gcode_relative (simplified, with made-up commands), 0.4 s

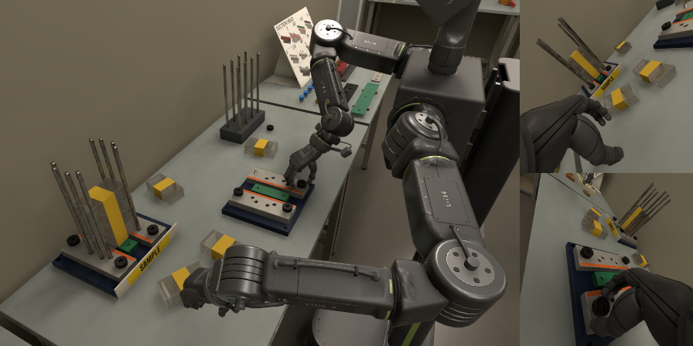R 322 118 54, 0 -1 -100, 74 67 -1, 38, tips 13 14 104, 20 64 105, 6 65 105, -8 34 55, -18 33 50. L 338 585 102, 0 0 -100, -98 20 0, 43, tips 13 -11 104, 20 -67 105, 5 -67 105, -8 -34 55, -18 -32 50. Base. Camera 103 882 691, 33 -72 -61, -91 -42 1

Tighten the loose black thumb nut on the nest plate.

T1 G91 G1 X-1.8 Y-0.7 Z-0.8 A-0.1 B0.5 C39.2 S38.3
T2 G91 G1 X-0.4 Y0.4 Z-0.1 A0.0 B0.0 C0.0 S42.7
